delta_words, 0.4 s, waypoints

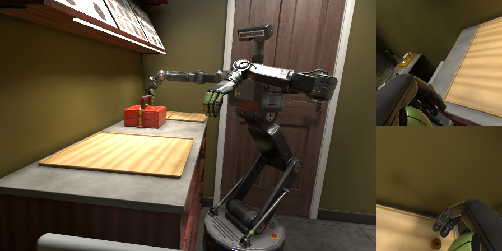R -297 225 1868, 0 100 -1, -85 0 52, 38, tips 15 20 124, 24 73 125, 6 73 125, -10 40 66, -21 39 60. L 96 147 903, -16 98 -14, 74 21 64, 24, tips 15 -27 124, 21 -66 125, 4 -67 126, -12 -66 122, -27 -69 109. Base. Camera 1196, 1 22 98, 100 -4 0

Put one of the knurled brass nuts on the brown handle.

R left 10 down 46 away 59 cw 5 open 1t500500500i500501500m500500500r500500499l500501499 L right 0 tipaway 0 open 1t500500500i500500500m500500500r500500500l500500500 B500500500
